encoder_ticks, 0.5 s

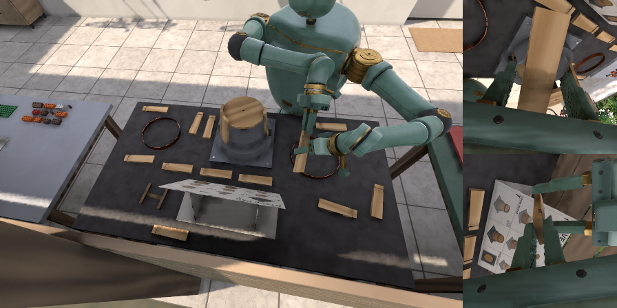R joints 119 -15 -87 93 91 -98 -11, 436 220 312, 65 33 -69, 21 78 58, 11. L joints 99 67 -76 103 -88 93 56, 487 252 266, 5 -60 -80, 73 -53 44, 56. Torso joints 268. Base. Camera 946 356 943, -37 -38 -85, -64 76 -6
3398,1875,1059,3104,3079,932,1920,11,3176,2814,1183,3222,1051,3108,2687,56,268,0,0,2048

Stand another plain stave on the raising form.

3402,1901,1069,3136,3124,903,2021,0,3205,2859,1197,3205,1063,3167,2603,56,264,0,0,2048
